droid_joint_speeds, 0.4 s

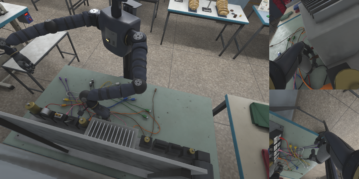R joints 87 29 -83 28 -64 98 -103, 656 -243 154, -24 91 -34, 9 -33 -94, 10, tips 18 29 107, 18 65 108, 6 43 74, -10 41 66, -22 40 59. L joints 76 43 -89 86 56 -112 165, 560 362 36, 24 13 -96, 47 -88 0, 0, tips 17 -35 106, 19 -56 108, 7 -45 62, -10 -43 55, -22 -42 51. Torso joints 653. Base. Camera 683 678 862, -46 -34 -82, -65 76 5

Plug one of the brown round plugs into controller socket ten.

[0.00, -0.01, 0.00, -0.02, 0.00, 0.00, -0.01, 0.89, 0.000, 0.000, 0.000, 0.000, 0.000, 0.000, 0.000, 0.000, 0.000, 0.000, 0.000, 0.000, 0.000, 0.000, 0.000, 0.00, -0.01, 0.00, -0.03, -0.01, 0.01, -0.02, 1.00, 0.000, 0.000, 0.000, 0.000, 0.000, 0.000, 0.000, 0.000, 0.000, 0.000, 0.000, 0.000, 0.000, 0.000, 0.000, 0.000, 0.000, 0.000, 0.000]
